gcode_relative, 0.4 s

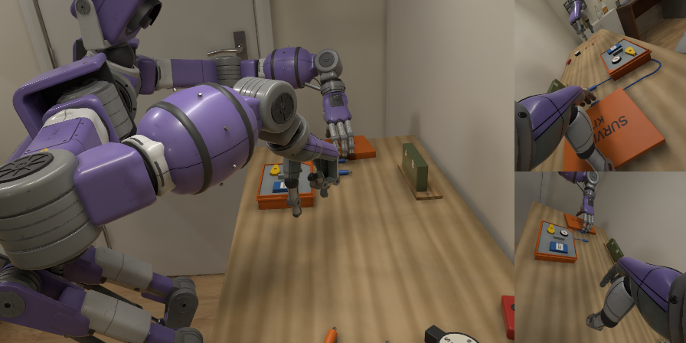R 410 -300 103, 0 0 -100, 82 57 0, 39, tips 15 9 124, 15 84 126, 6 43 74, -10 41 66. L 600 102 19, 0 0 -100, 16 99 0, 96, tips 16 28 113, 21 -121 114, 4 -122 115, -13 -123 111. Base. Camera 230 -919 451, 14 90 -41, 97 -20 -11

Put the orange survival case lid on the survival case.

T2 G91 G1 X-0.1 Y1.1 Z-2.5
